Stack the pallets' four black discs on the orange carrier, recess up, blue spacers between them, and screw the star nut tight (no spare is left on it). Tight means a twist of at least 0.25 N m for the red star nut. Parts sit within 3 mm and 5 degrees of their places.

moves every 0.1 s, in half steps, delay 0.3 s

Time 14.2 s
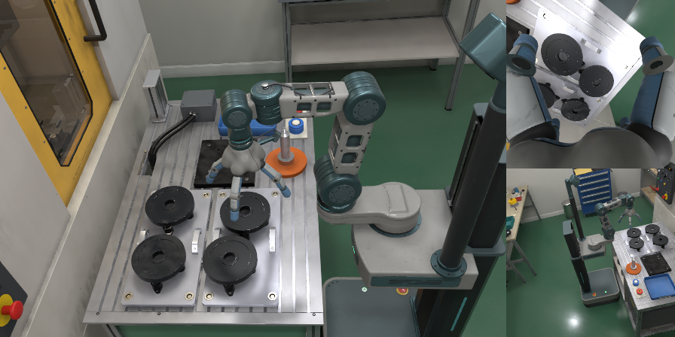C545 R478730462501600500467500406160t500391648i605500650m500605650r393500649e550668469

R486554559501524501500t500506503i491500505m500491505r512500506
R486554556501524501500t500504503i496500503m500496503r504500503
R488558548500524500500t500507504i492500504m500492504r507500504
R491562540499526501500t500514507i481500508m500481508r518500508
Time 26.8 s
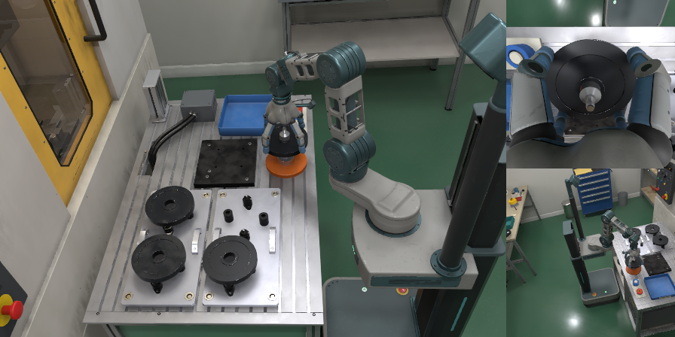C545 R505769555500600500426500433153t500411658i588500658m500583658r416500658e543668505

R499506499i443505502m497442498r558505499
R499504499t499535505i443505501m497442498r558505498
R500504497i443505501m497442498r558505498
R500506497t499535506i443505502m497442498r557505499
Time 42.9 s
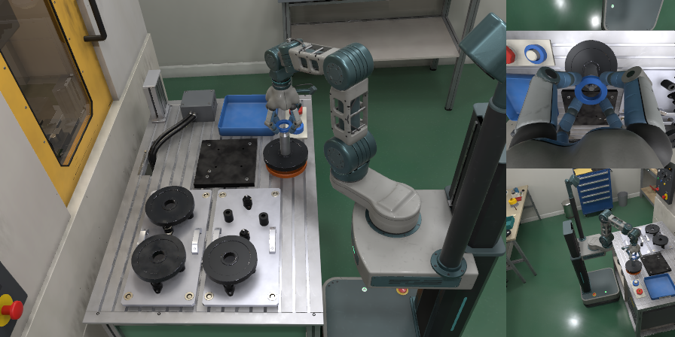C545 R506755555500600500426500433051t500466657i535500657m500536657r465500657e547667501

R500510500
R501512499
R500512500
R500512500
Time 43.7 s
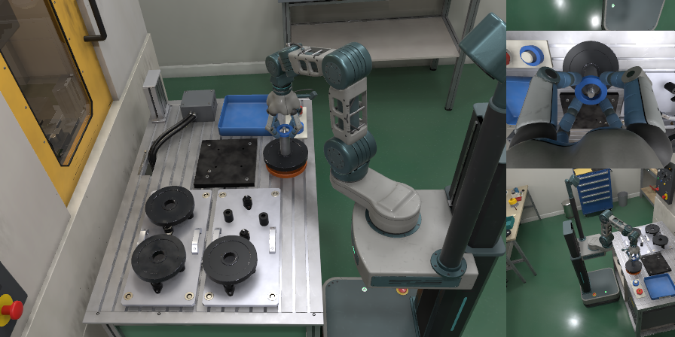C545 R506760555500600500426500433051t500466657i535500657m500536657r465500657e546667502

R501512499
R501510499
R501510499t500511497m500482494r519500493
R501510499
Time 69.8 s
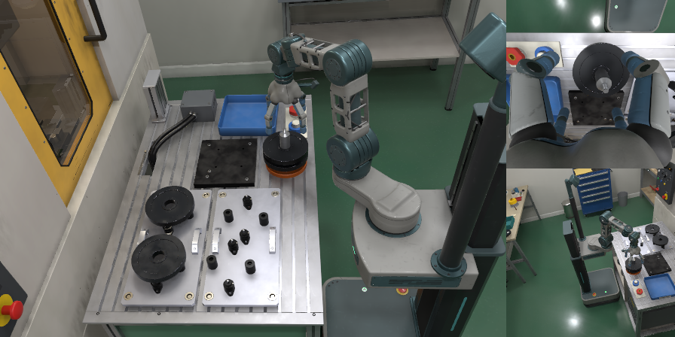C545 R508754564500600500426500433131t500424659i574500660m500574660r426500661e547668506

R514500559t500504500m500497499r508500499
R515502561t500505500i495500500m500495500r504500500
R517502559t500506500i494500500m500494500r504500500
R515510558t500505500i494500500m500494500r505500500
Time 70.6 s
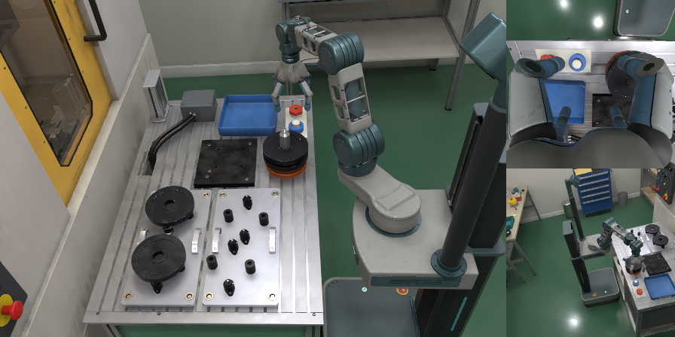C545 R515753589500600499426500433120t500431657i571500657m500570657r429500658e546672525

R504558521t500505500i494500500m500494500r510500500
R503562508t500505500i494500500m500494500r505500500
R503562503t500505500i495500500m500495500r504500500
R501556499t500505500i495500500m500495500r505500500
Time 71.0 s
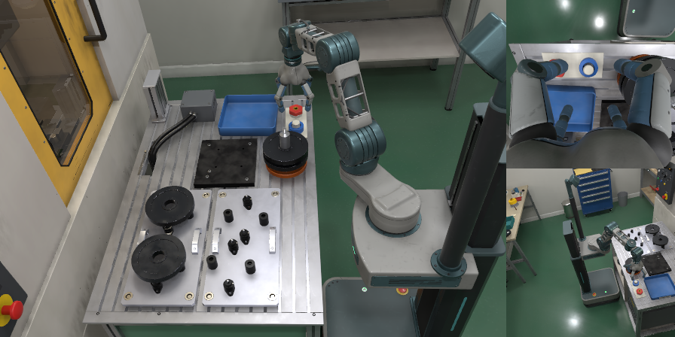C545 R517763598500600499426500433107t500438657i564500657m500564657r435500658e545677534

R501550499t500505500i495500500m500495500r510500500
R501542499t500505500i495500500m500495500r505500500
R500534500t500505500i495500500m500490500r505500500
R499524499t500505500i495500500m500495500r505500500
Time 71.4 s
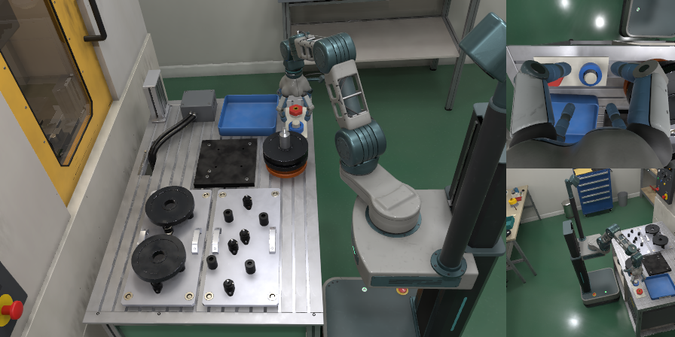C545 R517776598500600499426500433095t500444657i558500657m500558657r442500658e543680539

R499514499t500505500i495500500m500495500r505500500
R499506499i495500500m500497500r505500500
R500502500m500496500r504500499
Rt500510498i485500497m500484497r516500496
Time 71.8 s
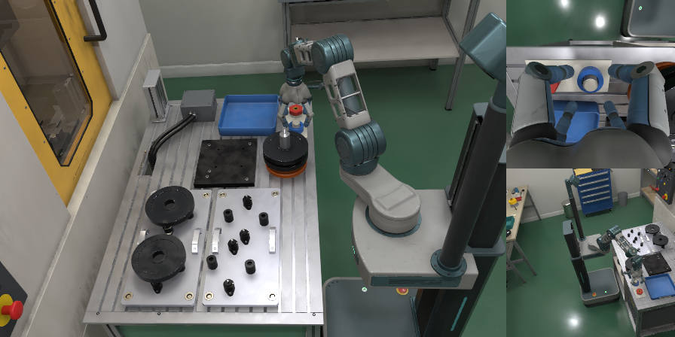C545 R517783598500600499426500433081t500450657i552500657m500550657r449500658e542682541

Rt500503499i495500499m500495499r506500499
Rt500499500i500500501m500501500r499500500
R500504500i505500502m500507502r493500502
R500512500t500497501i504500501m500505501
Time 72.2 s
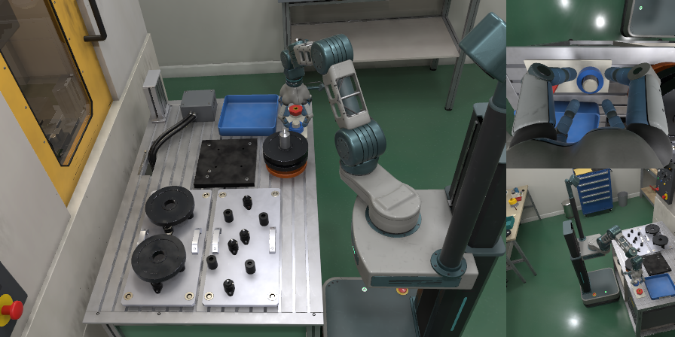C545 R517784598500600500426500433065t500457656i542500656m500541656r459500656e542682541

R501518499
R501522499t500500501i499500500m500498500r501500500
R500524500t500501500i499500500m500499500r501500500
R500526500r500500499
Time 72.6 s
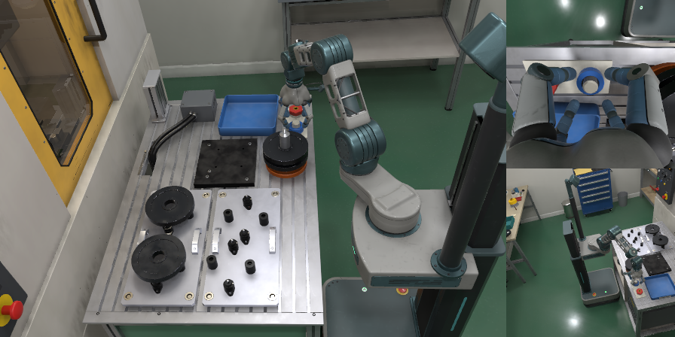C545 R517785598500600500426500433073t500454657i546500658m500546657r455500657e542683542

R499522499r499500500
R499516499
hold
R500502500
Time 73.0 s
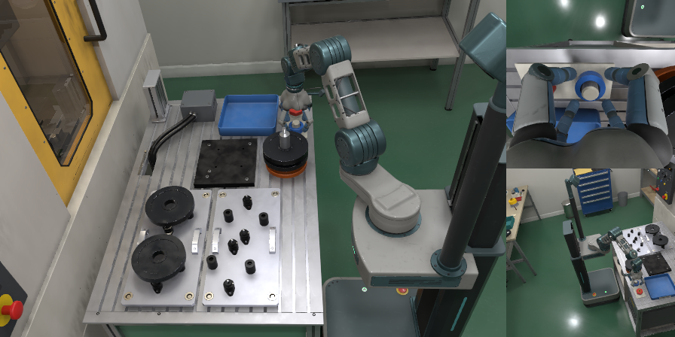C545 R517791598500600500426500433072t500454657i545500658m500545657r455500657e541685544

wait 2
Rt500505500i495500500m500495500r505500500
hold
Rt500505500i495500500m500495500r505500500
Rt500505500i495500500m500495500r505500500
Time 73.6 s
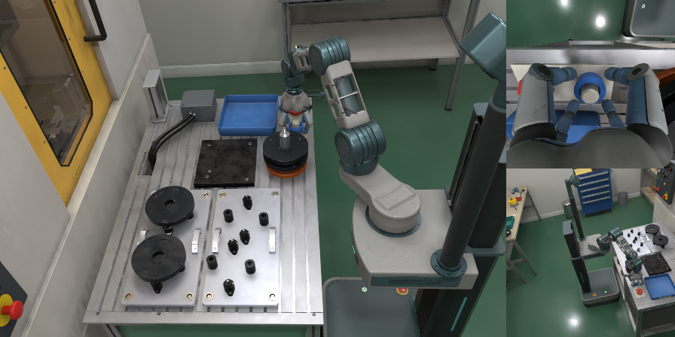C545 R517792598500600500426500433071t500455657i545500658m500545657r454500657e541685544

Rt500505500i495500500m500495500r505500500
Rt500505500i495500500m500495500r505500500
Rt500505500i495500500m500495500r505500500
Rt500499500i495500500m500501500r501500500
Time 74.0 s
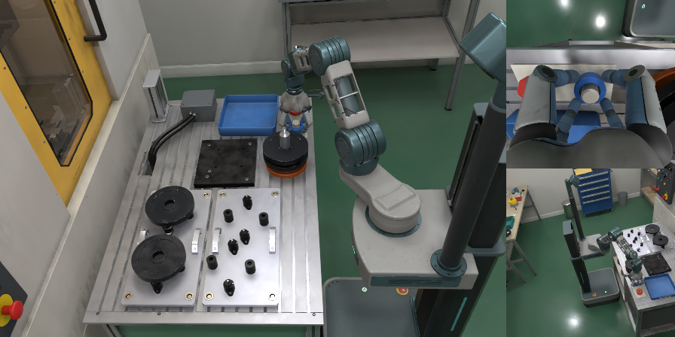C545 R517792598500600500426500433058t500462657i539500657m500538657r461500657e541685544

Rt500504499i494500498m500493498r506500498
Rt500509497i487500495m500486495r513500495
Rt500513496i482500493m500480493r520500493
Rt500512495i482500493r519500493
hold
Rt500511496
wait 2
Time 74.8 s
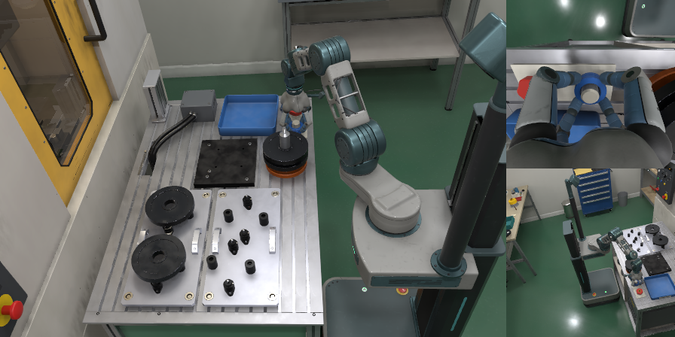C545 R517792598500600500426500433051t500466657i534500657m500535657r465500657e541685544

R500492500
R500482500
R499468499
R500456497
R500442497
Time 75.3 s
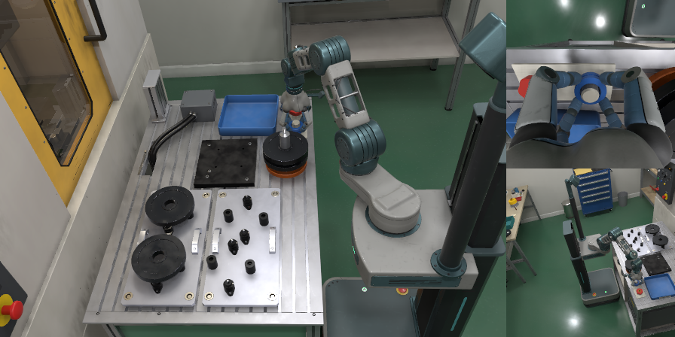C545 R517791598500600500426500433051t500466657i534500657m500535657r465500657e541685544

R501434499
R500430500
R499428501
R497428497
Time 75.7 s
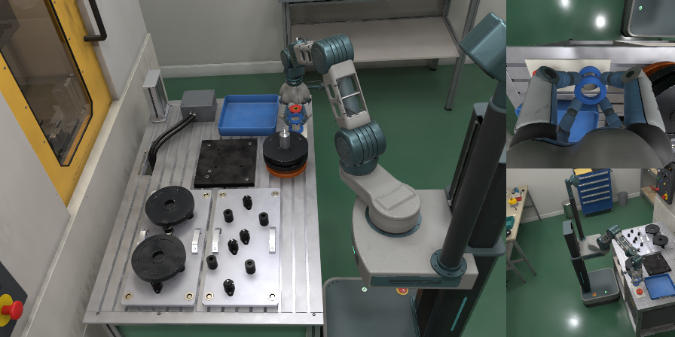C545 R517781598500600500426500433051t500466657i534500657m500535657r465500657e542682540

R497430492
R497430483
R496432473
R490442459
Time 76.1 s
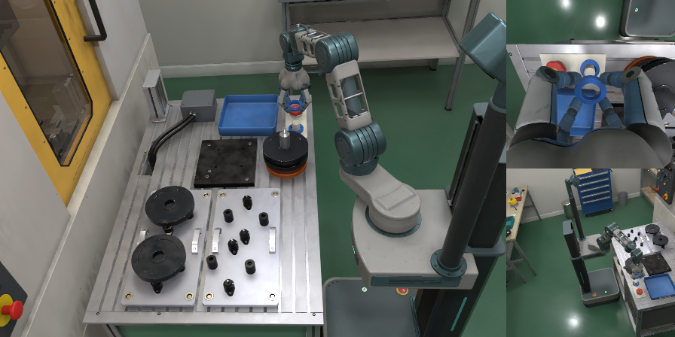C545 R517765597500600500426500433051t500466657i534500657m500535657r465500657e545678535

R485452448
R483464438
R482476433
R482488431
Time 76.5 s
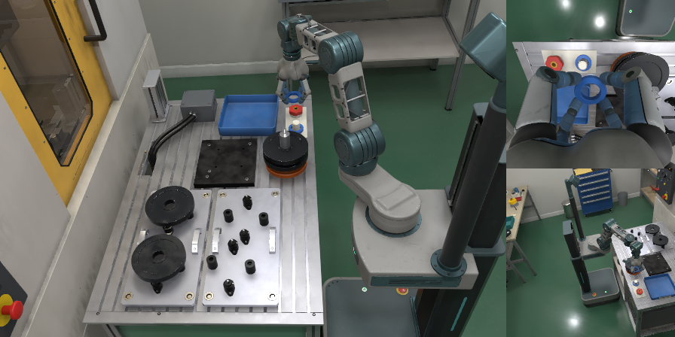C545 R515752590500600500426500433051t500466657i534500657m500535657r465500657e546673528

R482494428
R481498426
R481500426
R482504431
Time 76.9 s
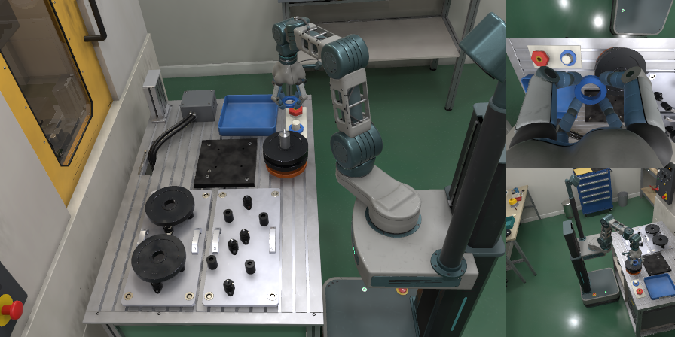C545 R512747576500600500426500433051t500466657i534500657m500535657r465500657e547669516

R486508438
R490518453
R493530470
R496528487
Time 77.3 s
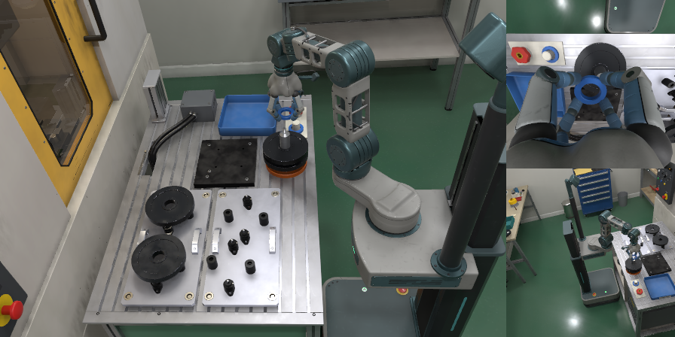C545 R508748561500600500426500433051t500466657i534500657m500535657r465500657e549667504

R499520496
hold
hold
R500500500
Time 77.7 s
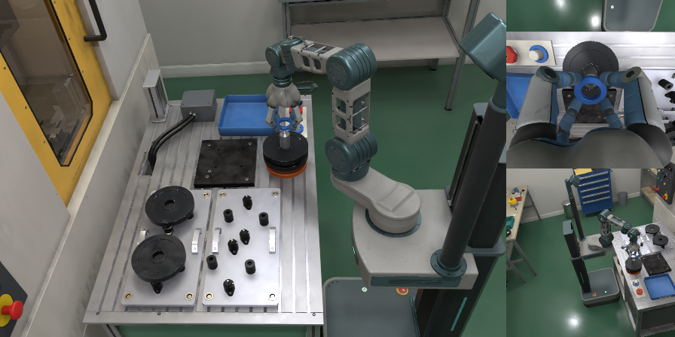C545 R506753555500600500426500433051t500466657i534500657m500535657r465500657e549667501

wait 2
R499504499
R497508500
R497510500
R497510500
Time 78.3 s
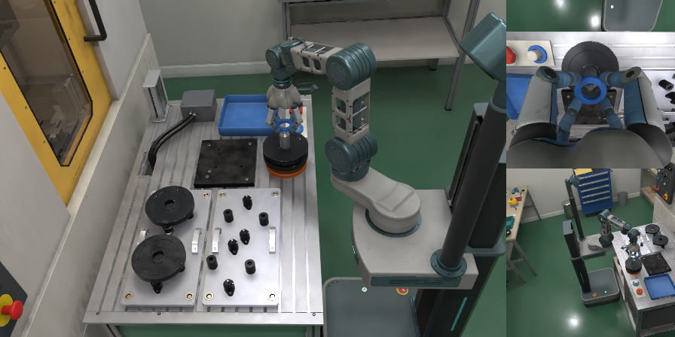C545 R506754555500600500426500433051t500466657i534500657m500535657r465500657e549667501

R499510499
R499512499
R497512500
R500512500
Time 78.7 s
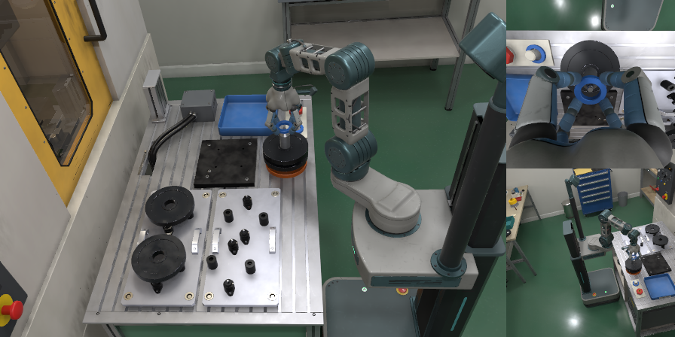C545 R506756555500600500426500433051t500466657i534500657m500535657r465500657e548667501

R500510500
R500510500
R500512500
R500512500
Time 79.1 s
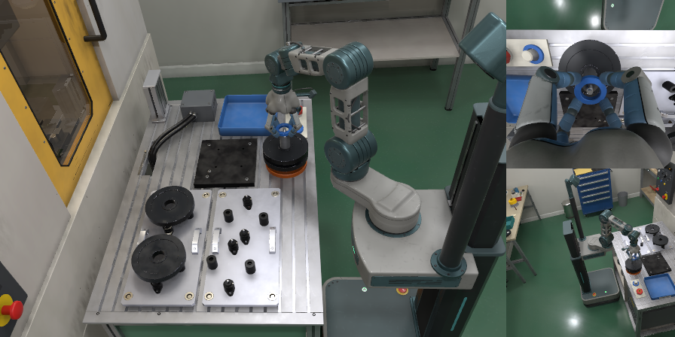C545 R506759555500600500426500433051t500466657i534500657m500535657r465500657e547667502

R501512501
R501510501
R500510500
R497512500
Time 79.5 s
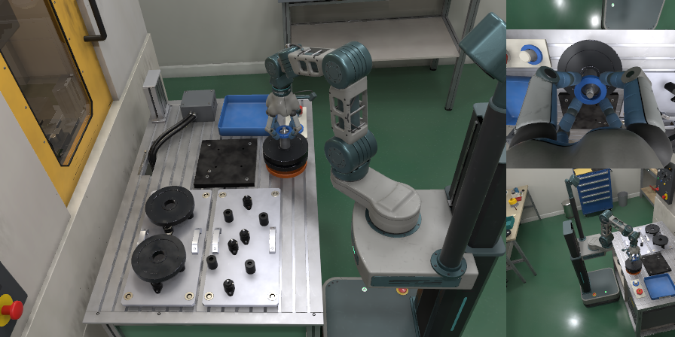C545 R505761555500600500426500433051t500466657i534500657m500535657r465500657e547667503

R497512500
R500512500
R500510500
R500510500
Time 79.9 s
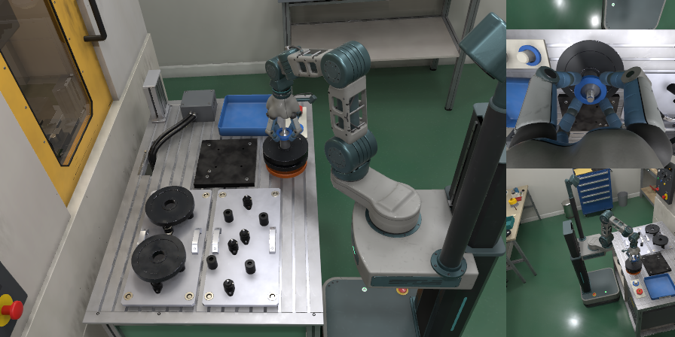C545 R506764555500600500426500433050t500465657i534500657m500535657r465500657e546667504

R501512499
R501512499
R500510500
R500510500
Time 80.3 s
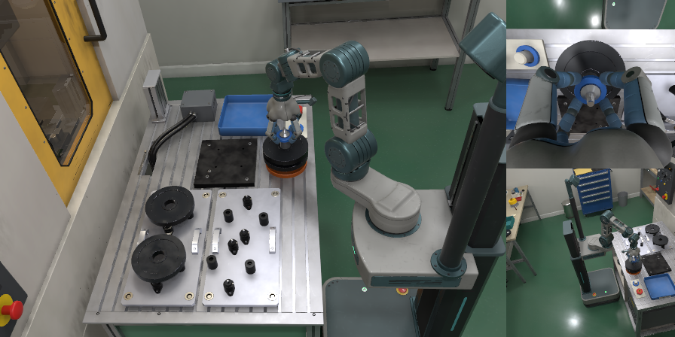C545 R506766555500600500426500433050t500466657i534500657m500535657r465500657e545668505

R500512500
R500512500
R500512500
R500512500t500510497i482500493m499481493
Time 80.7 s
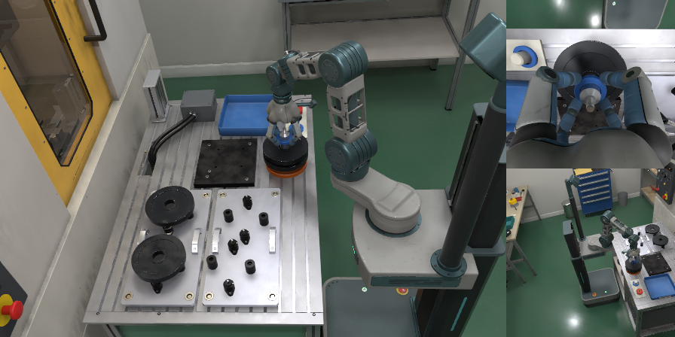C545 R506769555500600500426500433050t500466657i534500657m500535657r465500657e545668506

R500512500
R499512499
R499512499
R499508499
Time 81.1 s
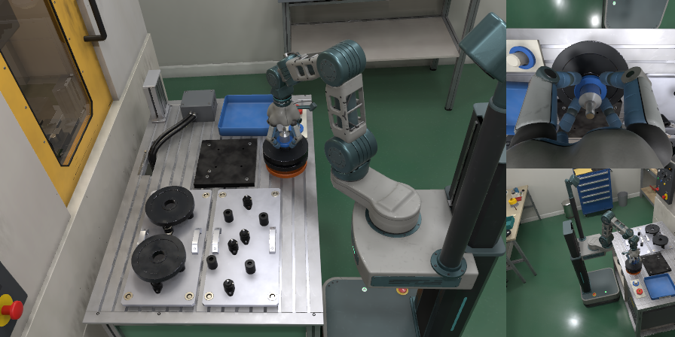C545 R506771555500600500426500433051t500465657i534500657m500535657r465500657e544668507

hold
R500502500
hold
R499504501m499482493
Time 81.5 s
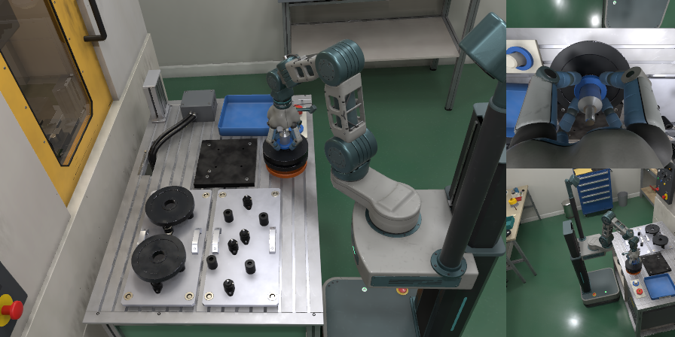C545 R506773555500600500426500433051t500465657i534500657m500535657r465500657e543668508

Rm499482493
R499502499m499482493
R499502499m499482493
Rm499482493
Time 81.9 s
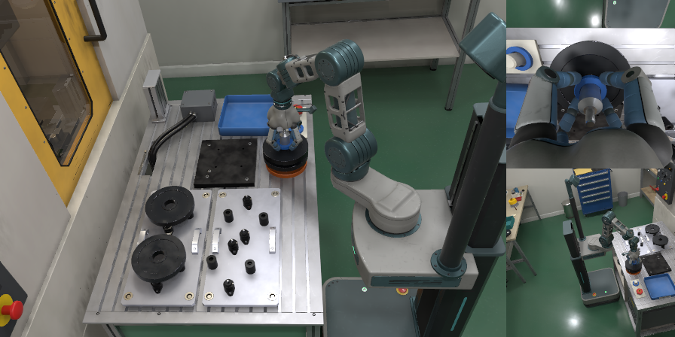C545 R506774555500600500426500433051t500465657i534500657m500535657r465500657e543668508

R500504500m499482493
Rm499482493
R500504500m499482493
Rm499482493
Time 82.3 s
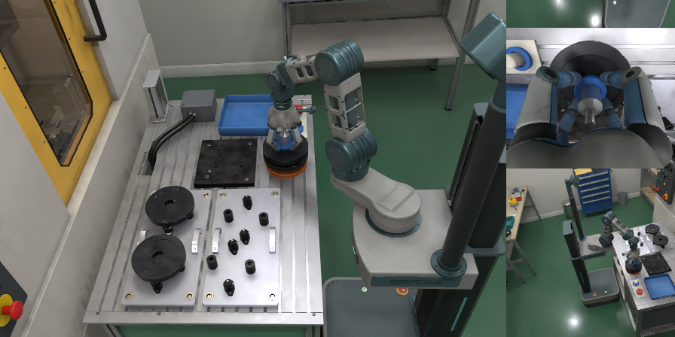C545 R506774555500600500426500433051t500465657i534500657m500535657r465500657e542668508

R500502500m499482493
R500504500m499482493
Rm499482493
R500500500m499482493
Rm499482493
Rm499482493
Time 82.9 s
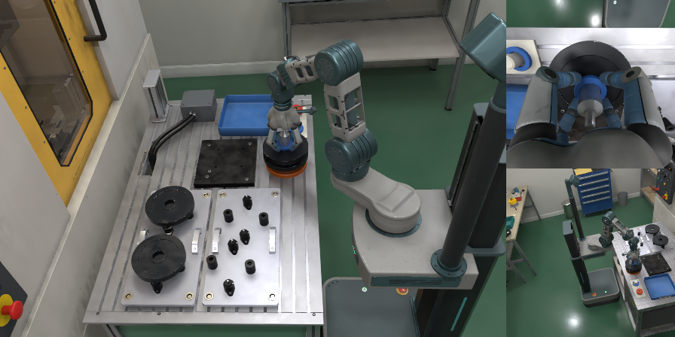C545 R506775555500600500426500433051t500465657i534500657m500535657r465500657e542669509

Rm499482493
Rm499482493
Rm499482493
Rt500507498i487500495m499487495r513500496
Rt500502500i496500499m500496499r504500499
R500498500t500499500i501500500m500501500r499500500
Rt500497500i503500500m500503500r497500500
Rt500495500i506500500m500505500r495500500
Rt500493500i508500500m500507500r493500500
Rt500495500i506500500r495500500
Ri503500500m500503500
hold
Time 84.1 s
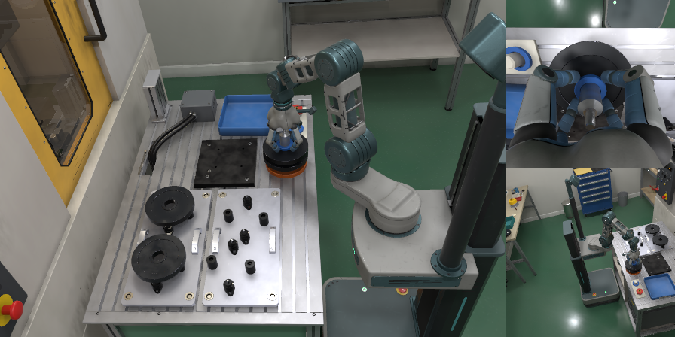C545 R506775555500600500426500433060t500461657i539500657m500539657r460500657e542668508

hold
R500496500t500497500i503500500m500503500r497500500
R500490500t500494500i506500500m500506500r494500500
R500480500t500494500i506500500
R500470500t500495500i505500500m500505500r495500500
R500460500t500496500i505500500m500505500r495500500
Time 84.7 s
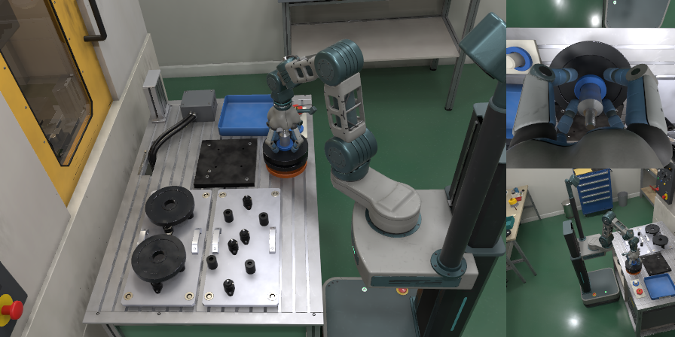C545 R506774555500600500426500433069t500456657i544500657m500544657r456500657e543668508

R500452500t500495500i506500500m500506500r494500500
R499444501t500495500i506500500m500506500r494500500
R496438501t500495500i505500500m500506500r495500500
R490436496t500495500i505500500m500505500r495500500
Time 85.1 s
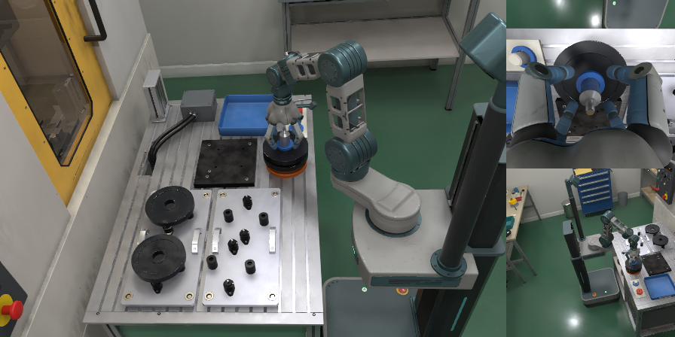C545 R506768555500600500426500433082t500449657i550500657m500550657r450500657e545668506

R480440489t500495500i506500500m500505500r494500500
R462454479t500495500i505500500m500505500r495500500
R446472469t500495500i505500500m500505500r495500500
R438488463t500495500i505500500m500505500r495500500
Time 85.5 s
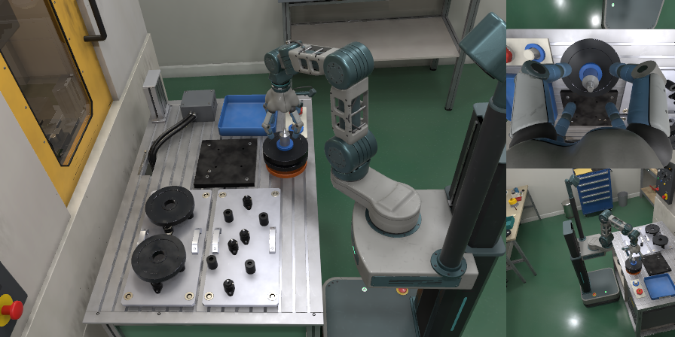C545 R505755555500600500426500433095t500443657i556500657m500557657r444500657e548667501

R438500460t500495500i506500500m500506500r494500500
R438506463t500495500i506500500m500506500r494500500
R435508466t500495500i505500500m500506500r495500500
R435508463t500495500i505500500m500505500r495500500
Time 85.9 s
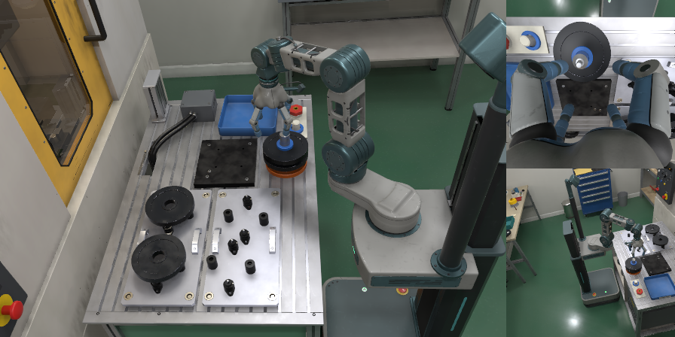C545 R494748549500600500426500433107t500437657i562500657m500562657r438500657e544667499

R437508462t500495500i505500500m500505500r495500500
R437508462t500495500i506500500m500505500r494500500
R435508463t500495500i506500500m500506500r494500500
R434508464t500496500i505500500m500505500r495500500
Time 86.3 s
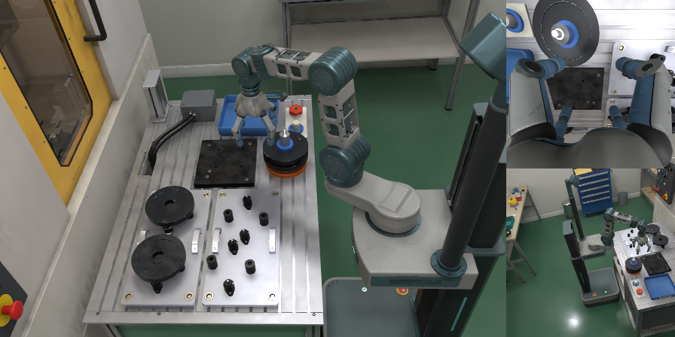C545 R481750541501600500426500433120t500430657i569500658m500569657r431500657e536668498

R434508464t500495500i506500500m500506500r494500500
R434508461t500495500i505500500m500505500r495500500
R434508461t500495500i506500500m500506500r494500500
R435508463t500495500i505500500m500505500r495500500
